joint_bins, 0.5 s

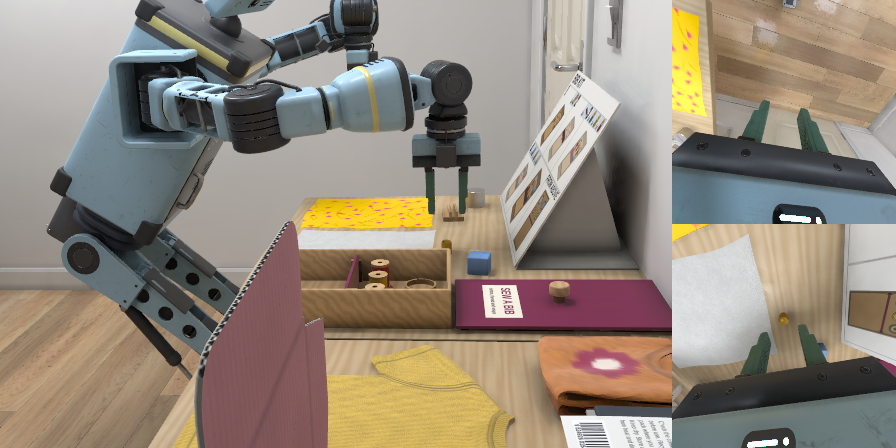R joints 122 53 -81 73 -93 97 -69, 602 -427 85, 0 0 -100, 100 -3 0, 40. L joints 137 40 -80 119 108 -100 82, 420 148 182, 0 0 -100, 0 100 0, 40. Torso joints 305. Base. Camera 561 -1753 467, -11 95 -29, 99 10 -5

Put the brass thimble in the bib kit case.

114 133 126 133 125 114 128 92 128 128 128 128 128 128 128 93 128 128 128 128
